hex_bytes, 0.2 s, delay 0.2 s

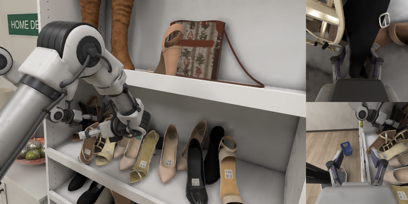R -200 301 710, -79 39 48, 52 0 85, 77. L -305 384 1046, 50 39 77, -81 52 27, 63. Camera 1630, 2 24 97, 100 -7 0

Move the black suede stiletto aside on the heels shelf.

8007FA7FB7FF80080033B7FC800803801800800C1E
